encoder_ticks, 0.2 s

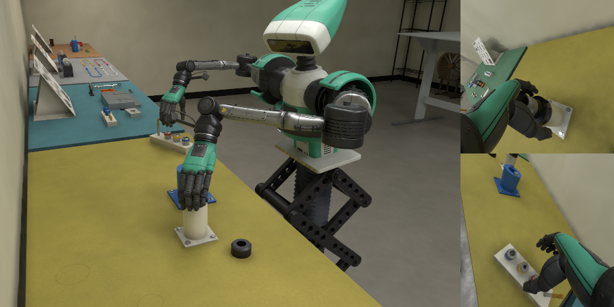R joints 99 104 -86 123 107 -59 -24, 400 -350 980, 1 0 -100, 76 65 1, 82, tips 14 -2 124, 21 95 125, 4 95 125, -12 96 122, -27 93 108. L joints 107 52 -97 104 59 -96 100, 556 266 976, 0 -1 -100, -64 -77 0, 83, tips 15 2 124, 21 -96 125, 4 -96 125, -12 -97 122, -28 -97 106. Torso joints 230. Base. Camera 851 1095 1443, -40 -84 -37, -91 42 2
3172,3226,1072,3450,3263,1373,1775,82,14,-2,124,21,95,125,4,95,125,-12,96,122,-27,93,108,3265,2645,948,3235,2720,957,3190,83,15,2,124,21,-96,125,4,-96,125,-12,-97,122,-28,-97,106,230,0,0,2048

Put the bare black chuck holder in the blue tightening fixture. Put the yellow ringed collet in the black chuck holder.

3146,3227,1046,3449,3247,1415,1760,63,15,10,124,21,84,125,4,85,125,-12,86,122,-27,82,109,3265,2648,950,3238,2724,954,3187,66,15,-9,124,21,-86,125,4,-86,125,-12,-87,122,-28,-86,109,230,0,0,2048
